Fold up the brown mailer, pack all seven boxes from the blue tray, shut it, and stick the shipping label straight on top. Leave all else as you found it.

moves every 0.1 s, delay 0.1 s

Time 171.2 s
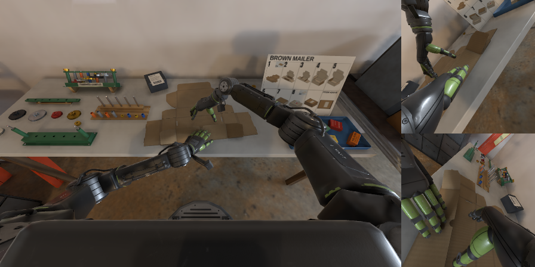C555 R504634368505600499402505519096t515488623i521606624m504606625r487607622l472604602e571578308 L498647327504599512458513410029t556396574i527357597m505347602r482356598l460379588e412611275 E500555

Lm498523519r499506506
L496506498r500506506
L496492503
L496486502
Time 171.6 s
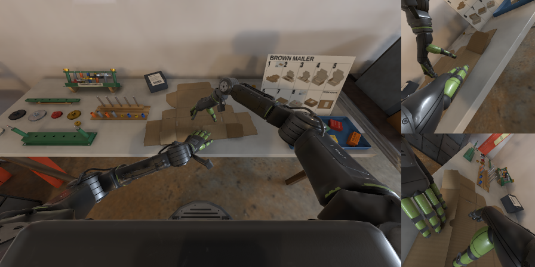C555 R504634368505600499402505519096t515488623i521606624m504606625r487607622l472604602e571578308 L497645327504599510457511410028t556396574i527357597m506350605r482359601l460379587e412611276 E500555

L498487493m496519514r500498499l500500499
L501487485r500495495
L503488481m500492495r500497497l500500499
L504490479m501481486r500497497l499497496e502501501
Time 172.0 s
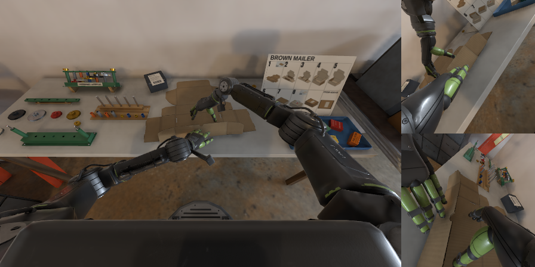C555 R504634367505600499402505519096t515488623i521606624m504606625r487607622l472604602e571578307 L497639323502600504458505409017t556396574i527357597m503371622r482358601l461380589e413609278 E500555

L504493476m501482486r500497496e502502499
L504497474m501489490r500498498
L503502474m500493492
L499503470
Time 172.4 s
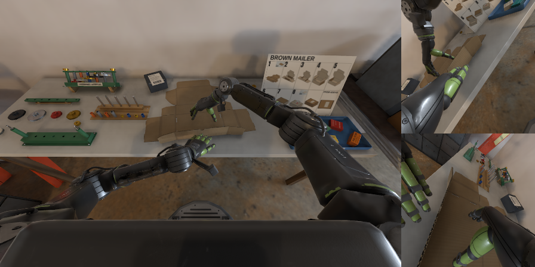C555 R504634367505600499402505519096t515488623i521606624m504606625r487607622l472604602e572578308 L499638312501600503458504409028t556396574i527357597m504349605r482355597l460380588e414611276 E500555

L494502461m500497497
L492500464
L492499476
L495500487
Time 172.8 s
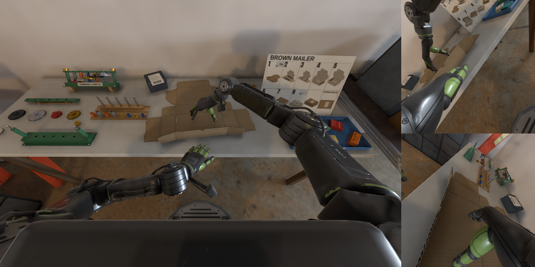C555 R504634368505600499402505519096t515488623i521606624m504606625r487607622l472604602e572578308 L496638298501600503458504409029t556396574i527357597m504346602r482355597l460380588e411614268 E500555

hold
hold
hold
R500499499
hold
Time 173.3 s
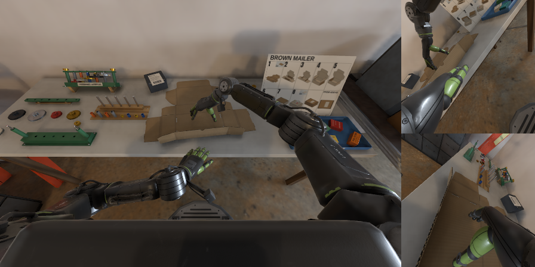C555 R504634368505600499402505519096t515488623i521606624m504606625r487607622l472604602e571578308 L495638297501600503458503409029t556396574i527357597m504346602r482355597l460380588e411614267 E500555

L501498498
hold
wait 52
R499494499500504501500t500517501i500489501m500487500r500488500l500491504 L489498500500503500500e483490501
R499488499501508501500 L477497501500506500500e467481499
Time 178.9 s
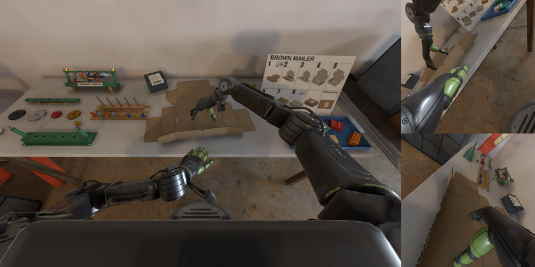C555 R504634368504600499402505520096t515489623i521605624m504605625r487606622l472604602e572578308 L495638297501600503458503409029t556396574i527357597m504346602r482355597l460380588e409613268 E500555

R498484499501510501500t499514500i500487500m500488500r500489500l500494503 L468496501500509500500
R498482499501512501500t499512500i500489500m500488500r500488500l501492503 L464496501500510500500
R498481500500513501500t500507500i500488500m500488500r500488500l501487503 L462496501500510500500
R499481500500513501500t500506500i500498500m500499500r500493500l500492502 L462496501500510499500
